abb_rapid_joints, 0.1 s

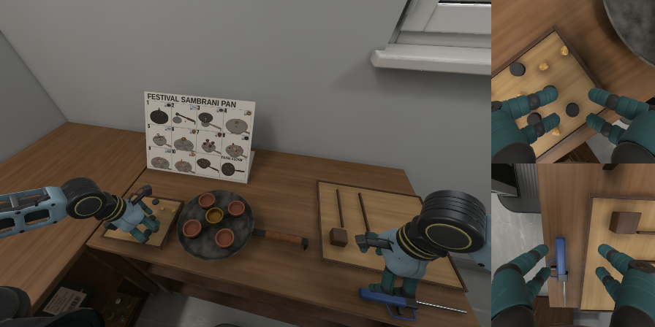R joints 53 75 -62 137 78 -91 57, 334 -246 105, 0 0 -100, 100 4 0, 66, tips 19 -41 132, 19 41 131, -19 41 131, -19 -41 131. L joints 55 103 -85 129 79 -43 84, 352 355 41, 28 -20 -94, -57 -82 1, 33, tips 19 24 109, 19 -24 109, -19 -24 109, -19 24 109. Torso joints 642. Base. Head 12 45. Camera 131 17 585, 69 15 -71, 21 -98 0
T_ROB_R: MoveAbsJ [53.3,75.3,-61.9,137.2,78.2,-91.1,57.1], vmax, fine, tool0;
T_ROB_R: g_MoveTo 65.5;
T_ROB_R: Set_thumb [18.6,-40.6,131.5];
T_ROB_R: Set_index [18.6,41.1,130.7];
T_ROB_R: Set_middle [-18.6,41.1,131.2];
T_ROB_R: Set_ring [-18.6,-41.5,131.1];
T_ROB_L: MoveAbsJ [55.4,102.9,-85.0,129.4,79.4,-43.3,83.5], vmax, fine, tool0;
T_ROB_L: g_MoveTo 32.6;
T_ROB_L: Set_thumb [18.5,24.3,109.3];
T_ROB_L: Set_index [18.6,-24.5,109.0];
T_ROB_L: Set_middle [-18.6,-24.0,108.9];
T_ROB_L: Set_ring [-18.6,24.2,109.3];
Set_torso [642.2];
Set_base [0.0,0.0,0.0];
Set_head [12.0,44.9];

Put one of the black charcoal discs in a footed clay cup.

T_ROB_R: g_MoveTo 65.8;
T_ROB_R: Set_thumb [18.6,-40.8,131.5];
T_ROB_R: Set_index [18.6,41.3,130.7];
T_ROB_R: Set_middle [-18.6,41.9,131.1];
T_ROB_R: Set_ring [-18.6,-42.1,131.0];
T_ROB_L: MoveAbsJ [54.2,101.3,-86.4,128.0,77.2,-41.2,84.4], vmax, fine, tool0;
T_ROB_L: g_MoveTo 32.1;
T_ROB_L: Set_thumb [18.5,24.4,110.0];
T_ROB_L: Set_index [18.6,-24.5,108.9];
T_ROB_L: Set_middle [-18.6,-24.6,108.6];
T_ROB_L: Set_ring [-18.6,24.9,109.1];
Set_base [0.0,0.1,0.0];
